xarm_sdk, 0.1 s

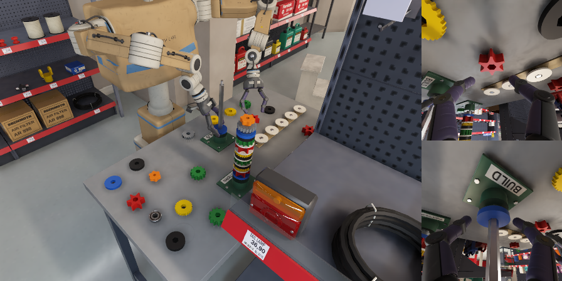R 395 17 73, 43 25 -87, -51 86 0, 74, tips 0 -45 146, 0 46 146. L 409 237 63, 39 -31 -87, 61 79 0, 60, tips 0 39 146, 0 -38 147. Base. Camera 987 -646 754, -53 55 -65, 71 70 1
right.set_servo_cartesian([395.3, 17.1, 73.4, -179.9, 29.7, -149.5])
right.set_gripper_position(500)
right.move_thumb(0.0, -44.7, 145.8)
right.move_index(0.0, 46.0, 146.5)
left.set_servo_cartesian([409.1, 236.9, 63.4, -179.9, 29.9, 142.4])
left.set_gripper_position(407)
left.move_thumb(0.0, 38.9, 146.3)
left.move_index(0.0, -38.1, 147.0)
base.move(0.0, 0.0, 0.0)

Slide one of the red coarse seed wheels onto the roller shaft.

right.set_servo_cartesian([393.3, 15.7, 75.0, -179.9, 29.7, -149.5])
right.set_gripper_position(496)
right.move_thumb(0.0, -44.9, 145.8)
right.move_index(0.0, 44.9, 146.5)
left.set_servo_cartesian([409.2, 236.8, 63.4, -179.9, 29.8, 142.4])
left.set_gripper_position(408)
left.move_thumb(0.0, 39.1, 146.4)
left.move_index(0.0, -38.4, 147.1)
